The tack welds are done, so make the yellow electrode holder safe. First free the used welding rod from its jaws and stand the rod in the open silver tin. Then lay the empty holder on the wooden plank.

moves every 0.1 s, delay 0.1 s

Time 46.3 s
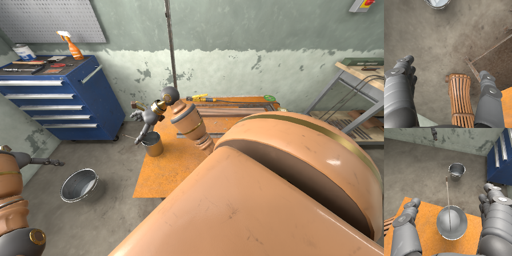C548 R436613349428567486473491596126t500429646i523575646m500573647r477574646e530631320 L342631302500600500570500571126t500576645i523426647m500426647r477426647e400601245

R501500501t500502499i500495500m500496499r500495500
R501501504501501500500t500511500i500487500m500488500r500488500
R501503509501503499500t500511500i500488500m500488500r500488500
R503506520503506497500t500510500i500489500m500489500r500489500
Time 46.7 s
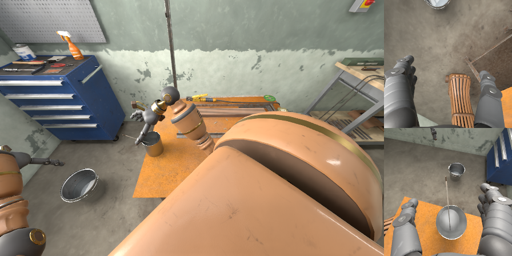C548 R436613350428568487474490596115t500432646i523565647m500565647r477566647e530631321 L342631302500600500570500571126t500576645i523426647m500426647r477426647e400601245

R505510532504510496500t500507500i500489500m500489500r500489500
R507513540506513496500t500506499i500488500m500489500r500489500
R509515545507514495500t500506499i500489500m500489500r500489500
R512516546507514494500t500507499i500488500m500489500r500489500
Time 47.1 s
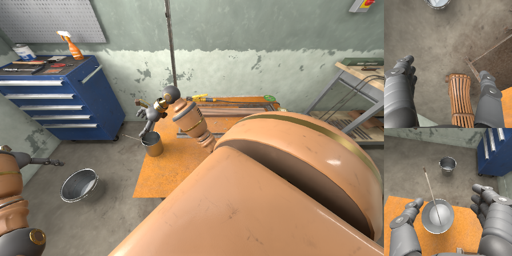C548 R438618365431572503488485598094t500441645i523552647m500552647r477552647e533629324 L342631302500600500570500571126t500576645i523426647m500426647r477426647e400601245

R514516545508514494500t500508500i500488500m500489500r500488500
R516516544509513494500t500509500i500488500m500488500r500488500
R519516543509512494500t500510500i500488500m500488500r500488500
R522516543510512493500t500510500i500488500m500488500r500488500
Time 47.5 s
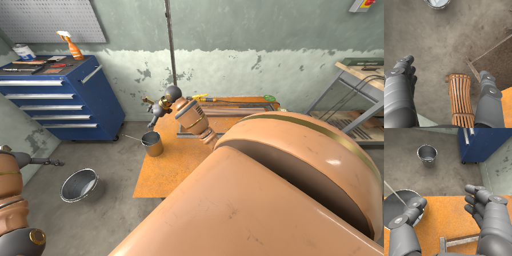C548 R445626386441577524505474596072t500449645i523538647m500539647r477539647e537627327 L342631302500600500570500571126t500576645i523426647m500426647r477426647e400601245

R524515542510512493500t500510500i500495500m500495500r500495500
R526514541510511493500t500510500i500495500m500495500r500495500
R527514540511510492500t500511500m500497500r500497500
R529513539511510491500t500512500
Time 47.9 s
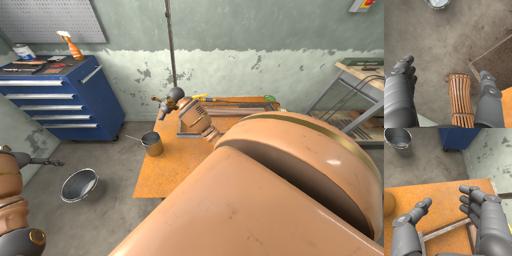C548 R456632405454577544517459590053t500460645i523530647m500530647r477530647e541625329 L342631302500600500570500571126t500576645i523426647m500426647r477426647e400601245

R531512538511509491500t500506499i500496499m500495499r500495499
R532511537512508491500t500503500i500499500m500499500r500499500
R534510536512508490500t500505499i500498499m500498499r500498499
R535509534512508489500t500503500i500501500m500501500r500501500
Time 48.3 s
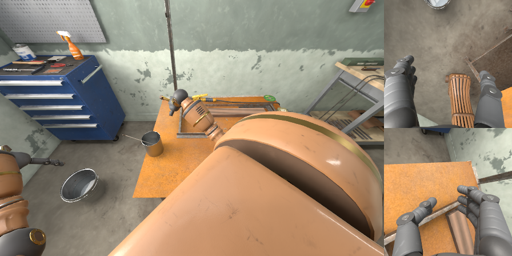C548 R470637422471574561521442579042t500468645i523527646m500527647r477527647e545624330 L342631302500600500570500571126t500576645i523426647m500426647r477426647e400601245

R536508533512507489500t500502500
R537506532512506489500
R538504531512505488500
R538503530512504487500
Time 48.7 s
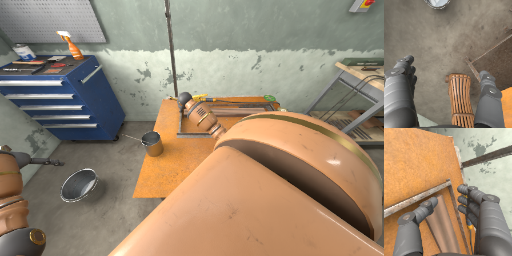C548 R487640437490565575517427566040t500470645i523527646m500527646r477527646e549623331 L342631302500600500570500571126t500576645i523426647m500426647r477426647e400601245

R537503528511504487500
R537501526511504487500
R537500525511503486500
R536499523510502485500
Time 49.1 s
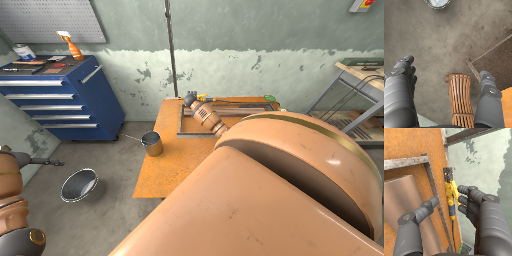C548 R503641450506552585505415552040t500470645i523527646m500528646r477527646e552621333 L342631302500600500570500571126t500576645i523426647m500426647r477426647e400601245

R534498521510501486500
R530498518509500487500
R526499515507500488500
R518498510505500492500
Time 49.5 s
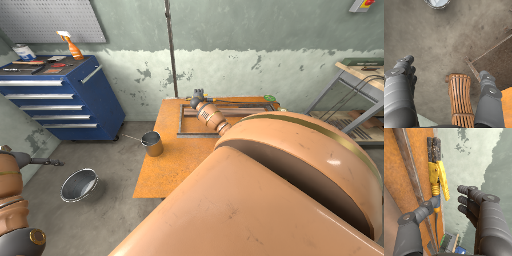C548 R518640459516538591486409540040t500470645i523527646m500528646r477527646e555619334 L342631302500600500570500571126t500576645i523426647m500426647r477426647e400601245

R509498505503500496500
R504499501
R501500500
hold
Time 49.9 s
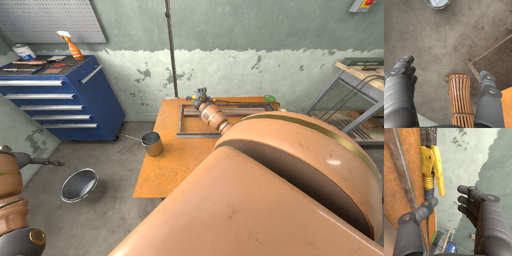C548 R522640461518533593481409537040t500470645i523527646m500528646r477527646e556619334 L342631302500600500570500571126t500576645i523426647m500426647r477426647e400601245

hold
R500500501
R500502503
R500505508
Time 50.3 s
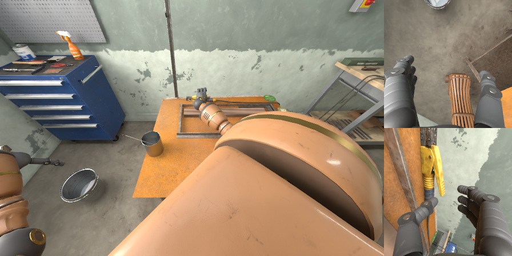C548 R522641462518533593481409537040t500470645i523527646m500528646r477527646e555619334 L342631302500600500570500571126t500576645i523426647m500426647r477426647e400601245

R501508512
R501510515500499499500
R502510515
R503508514
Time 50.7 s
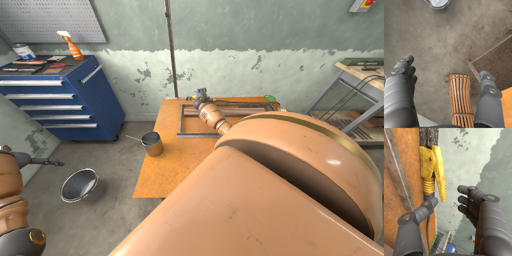C548 R522645468518533593480409537040t500470645i523527646m500528646r477527646e550617337 L342631302500600500570500571126t500576645i523426647m500426647r477426647e400601244

R503505513
R500504513
R500504513
R501504511
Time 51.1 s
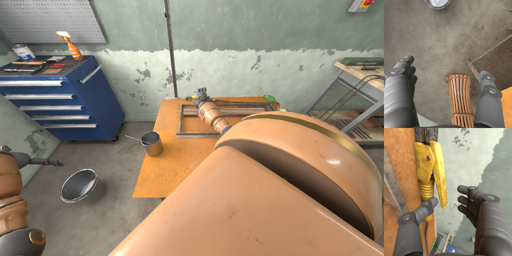C548 R523647474518533593480409536040t500470645i523527646m500528646r477527646e543614341 L342631301500600500570500571126t500576645i523426647m500426647r477426647e400601245

R502503509
R501501506
R501500503
R502500500 L501499501
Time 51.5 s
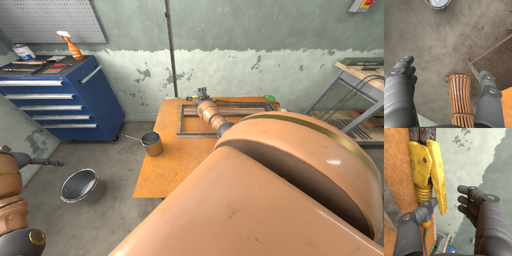C548 R523648477518533593480409536040t500470645i523527646m500528646r477527646e540612343 L342631301500600500570500571126t500576645i523426647m500426647r477426647e400601245

hold
R501500500
Rt500504500i500496500m500496500r500496500
Rt500505500 L500500499
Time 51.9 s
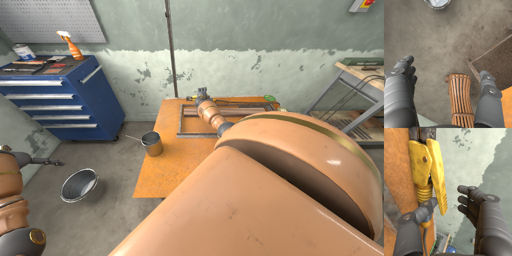C548 R524648477518533593480409536038t500471645i523527646m500527646r477527646e540612343 L342630302500600500570500571126t500576645i523426647m500426647r477426647e400601245

Rt500505500i500496500m500495500r500495500
Rt500499500i500496500m500495500r500496500
Ri500496500m500496500r500496500
Ri500496500m500496500r500496500
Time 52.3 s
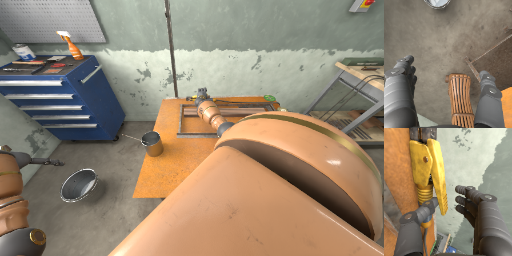C548 R524649477518533593480409536031t500472645i523521646m500521646r477521646e540612343 L342630302500600500570500571126t500576645i523426647m500426647r477426647e400601245

Ri500496500m500496500r500496500
Ri500496500m500496500r500496500
Ri500496500m500496500r500496500
Ri500496500m500496500r500496500
Ri500496500m500496500r500496500
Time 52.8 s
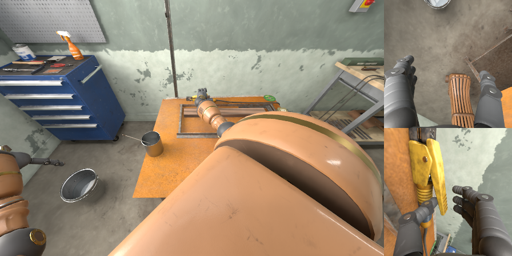C548 R524648477518533593480409536027t500471645i523517646m500516646r477516646e541612343 L342631302500600500570500571126t500576645i523426647m500426647r477426647e400601245

Ri500496500m500495500r500496500
Ri500496500m500495500r500496500
Ri500496500m500495500r500495500 L500499500
Ri500496500m500495500r500495500
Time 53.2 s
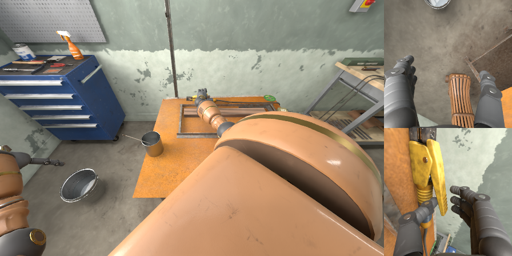C548 R524649477518533593480409536022t500472645i523512646m500511646r477512646e541612343 L342631301500600500570500571126t500576645i523426647m500426647r477426647e400601244

R500499500i500496500m500495500r500495500 L500499500
R501500500i500495500m500495500r500495500 L500500501
Ri500495500r500496500 L500500501
R501499500t500503499i500499499m500499499r500499499
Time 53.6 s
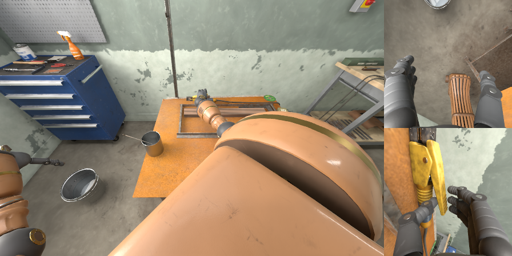C548 R524649477518533593480409537016t500471645i523507647m500505647r477506647e541612343 L342631302500600500570500571126t500576645i523426647m500426647r477426647e400601245

Rt500513497i500496498m500495498r500495498
Rt500523492i500491495m500490495r500491495
R499499500t500528489i500488494m500487494r500487494
R498498499
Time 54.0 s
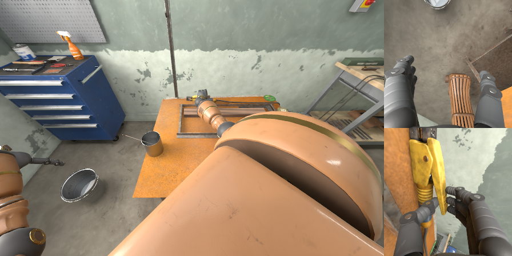C548 R524649477518533593480409537009t500477644i523503645m500503645r477503645e540612343 L342630302500600500570500571126t500576645i523426647m500426647r477426647e400601245

Rt500525489i500489495m500486493r500488494
hold
hold
R499496500r500488494 L500500500
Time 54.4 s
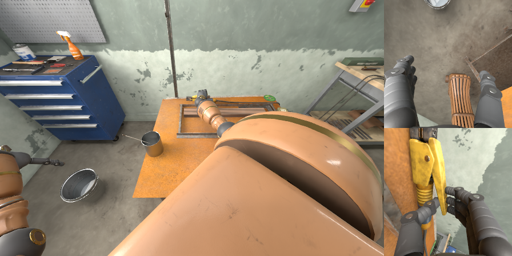C548 R524649477518533593480409536008t500477644i523503645m500503645r477503645e540612343 L342630302500600500570500571126t500576645i523426647m500426647r477426647e400601245

R499494499
R499488498501499501500
R499481497
R500473494502499500500
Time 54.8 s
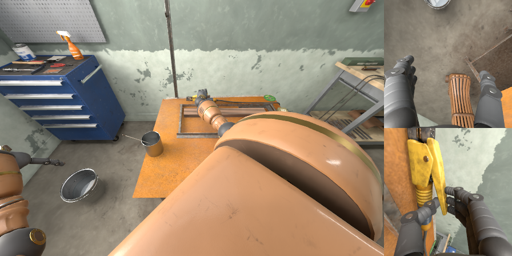C548 R524645476517533593480409536007t500478644i523502644m500502645r477503645e544613342 L342631302500600500570500571126t500576645i523426647m500426647r477426647e400601244

R501469489504498500500
R502472481505497500500
R503477473505497500500
R503484465505497500500
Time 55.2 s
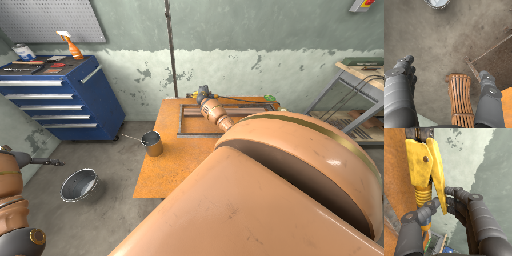C548 R525635470514528595479407530007t500477644i523501644m500502645r477502645e557615337 L342631302500600500570500571126t500576645i523426647m500426647r477426647e400601245

R504490459505496500500i500492496r500488494
R505495456505496499500
R506497455506497499500
R506499457505497500500
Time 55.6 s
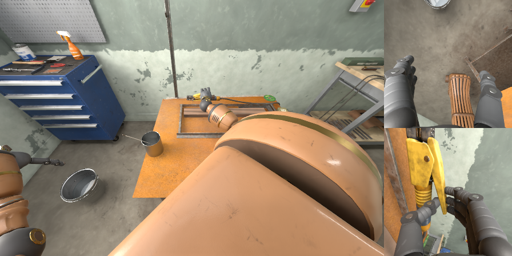C548 R527632453509521597476405523007t500478644i523502644m500502645r477502645e577614328 L342631302500600500570500571126t500576645i523426647m500426647r477426647e400601245

R505500461504497500500
R504503468
R503506475502500500500
R502505485
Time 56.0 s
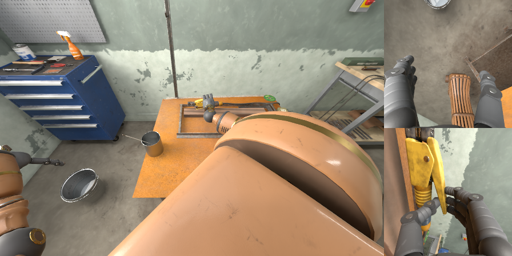C548 R529634438505516598476405517007t500478644i523502644m500502645r477502645e588611322 L342630302500600500570500571126t500576645i523426647m500426647r477426647e400601245

R500502492
R500500496
hold
hold
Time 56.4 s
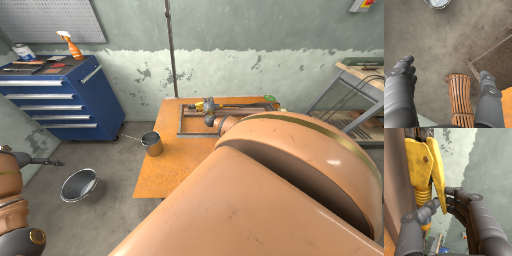C548 R529635434505516599476404516007t500478644i523501644m500502645r477502645e589611320 L342631302500600500570500571126t500576645i523426647m500426647r477426647e400601245

hold
R499499499
R499501499
R500504499
R500506499
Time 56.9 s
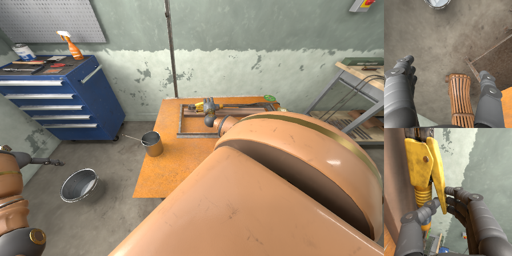C548 R529636435505516599476404516007t500478644i523501644m500502645r477502645e588612320 L342631302500600500570500571126t500576645i523426647m500426647r477426647e400601245

R499508499500500500500
R499507498
R500505499
R500504499
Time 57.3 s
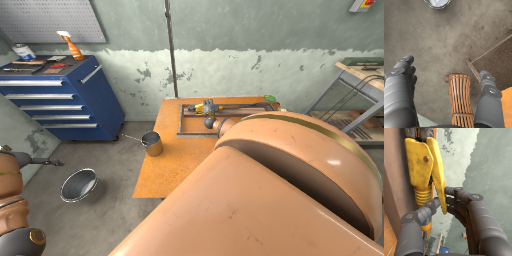C548 R529640434505516599476404516007t500478644i523502644m500502645r477502645e587615318 L342631302500600500570500571126t500576645i523426647m500426647r477426647e400601245

hold
R500500499
hold
hold
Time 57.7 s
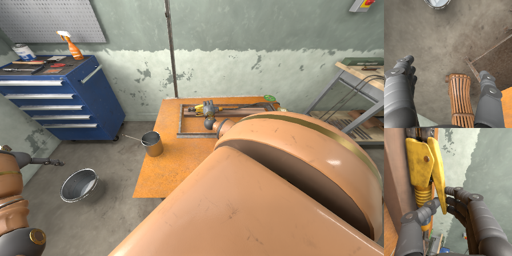C548 R529641434505516599476404516007t500478644i523502644m500502645r477502645e586616318 L342631302500600500570500571126t500576645i523426647m500426647r477426647e400601245

hold
Rt500513496i500496498m500493497r500494497
Rt500501500i500499500m500499500r500499500
Rt500499500i500501500m500501500r500502500
Rt500498500i500503500m500503500r500503500
Rt500498499i500504500m500504500r500504500
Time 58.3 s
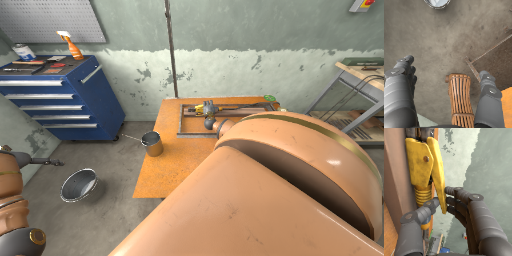C548 R529641434505516599476404516011t500474645i523502645m500503646r477503645e586616318 L342631302500600500570500571126t500576645i523426647m500426647r477426647e400601245

Ri500504500m500504500
Rt500499499
hold
R500500499r500501500
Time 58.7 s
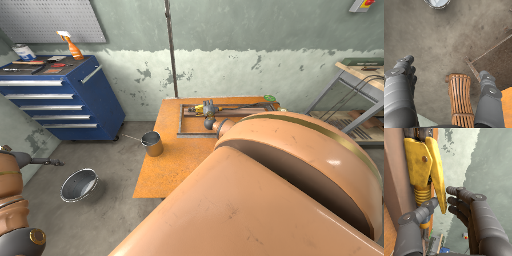C548 R529641435505515599476404516017t500472644i523506644m500506646r477506646e586616318 L342631302500600500570500571126t500576645i523426647m500426647r477426647e400601245

R500500498498500500500
R500499495495500500500
R501498492491500500500t500501500i500508501m500507500r500507500
R500495490488500499500t500491501i500519502m500517501r500517501 L500499499
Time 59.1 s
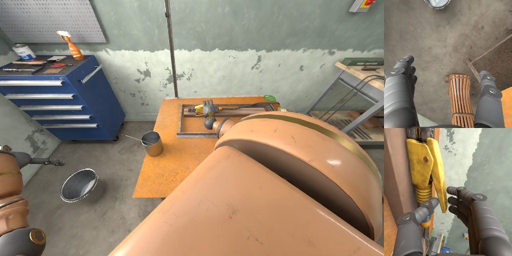C548 R529641433505523597476406523018t500472644i523508645m500508646r477508646e589612319 L342631302500600500570500571126t500576645i523426647m500426647r477426647e400601245

R499491488485500499500t500492501i500519502m500518501r500518501
R496485488484500500500i500514501m500515501r500515501
R492477489484500500500t500493500i500512500m500513500r500513500
R488468490484500500500t500497500m500509500
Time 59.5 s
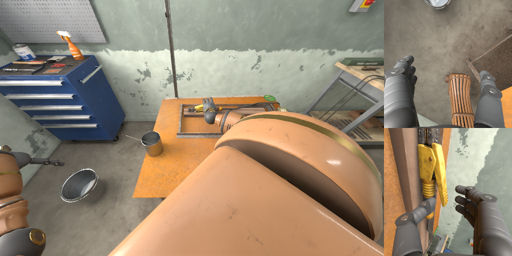C548 R528637428505541591475412541043t500465645i523526647m500525647r477526647e595597328 L342630302500600500570500571126t500576645i523426647m500426647r477426647e400601245

R485461492485500499500t500500501
R483460494486500499500t500502500
R483461495488500500500
R487469496491500500500
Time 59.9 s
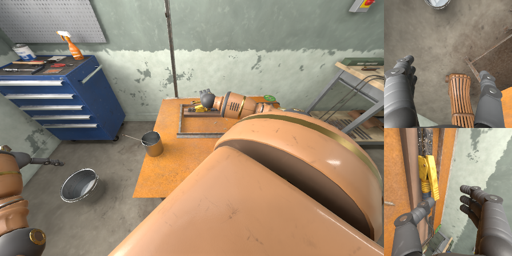C548 R521621424506560580474423559051t500464645i523533646m500532647r477532646e593585338 L342630302500600500570500571126t500576645i523426647m500426647r477426647e400601245

R492481498494500500500t500501500
R496491499
hold
hold
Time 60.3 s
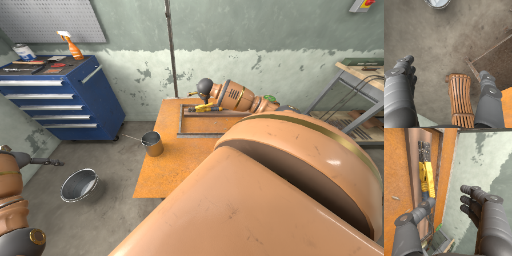C548 R518614423506565575474428564050t500465645i523533646m500533647r477533646e591586340 L342631302500600500570500571126t500576645i523426647m500426647r477426647e400601245

L501499499
R499500500 L499500499
hold
hold
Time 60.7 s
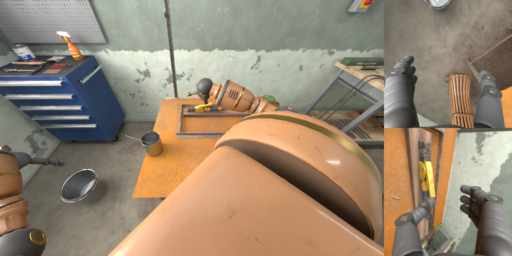C548 R518614423505565576474428564050t500465645i523533646m500533647r477533646e590587340 L342631301500600500570500571126t500576645i523426647m500426647r477426647e400601245

hold
hold
hold
hold
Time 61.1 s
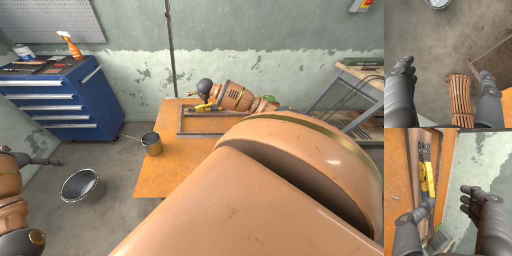C548 R518614423505565576474428564050t500465645i523533646m500533647r477533646e590587340 L342631301500600500570500571126t500576645i523426647m500426647r477426647e399601245

hold
hold
hold
hold
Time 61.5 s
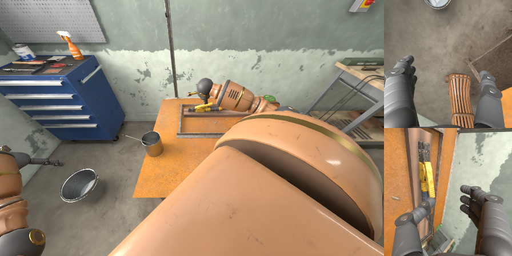C548 R518614423505565576474428564050t500465645i523533646m500533647r477533646e590587340 L342631301500600500570500571126t500576645i523426647m500426647r477426647e400601245

hold
hold
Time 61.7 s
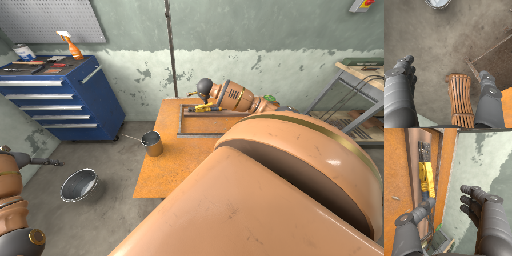C548 R518614423505565576474428564050t500465645i523533646m500533647r477533646e590587340 L342631301500600500570500571126t500576645i523426647m500426647r477426647e400601245

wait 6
L502499500
R502499499
hold
hold
hold
hold
hold
L500499498
hold
hold
L500500500
done
